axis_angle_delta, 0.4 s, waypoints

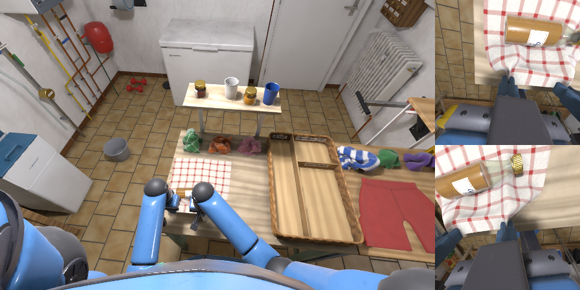R 336 97 89, 0 8 -100, 0 -100 -8, 3. L 334 223 90, 0 -7 -100, 0 -100 7, 3. Base. Head 6 54. Camera 103 7 918, 58 6 -81, 10 -99 0

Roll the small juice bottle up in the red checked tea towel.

right position: 3.0 -0.2 1.6; rotation: 0.94 0.29 -0.15 2.7; gripper: 0.3
left position: 3.0 0.2 1.7; rotation: -0.55 0.83 -0.01 1.5; gripper: 0.3
base: 0.0 0.0 0.0
